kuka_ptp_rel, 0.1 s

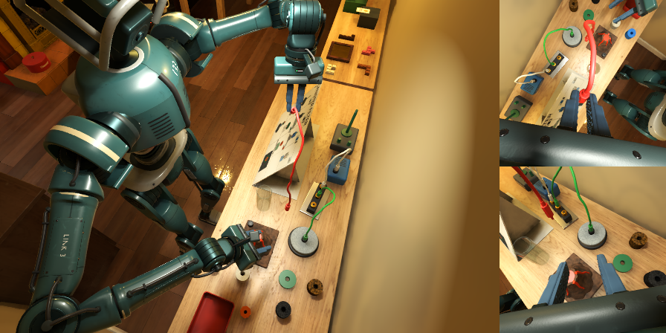R joints 72 69 -99 119 66 -27 6, 446 -179 213, 44 55 -71, 78 -62 1, 43. L joints 100 37 -69 103 105 -101 -1, 429 104 486, 8 -22 -97, -95 -32 0, 13. Torso joints 492. Base. Camera 505 -407 996, -20 50 -85, 94 35 -1

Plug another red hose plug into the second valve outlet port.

R: PTP_REL {A1 -1.17, A2 -1.91, A3 1.58, A4 0.97, A5 -5.02, A6 -3.24, A7 6.08}
R: GRIP(45.8)
L: PTP_REL {A1 -0.03, A2 0.02, A3 -0.01, A4 -0.02, A5 -0.01, A6 0.01, A7 -0.05}
L: GRIP(0.0)
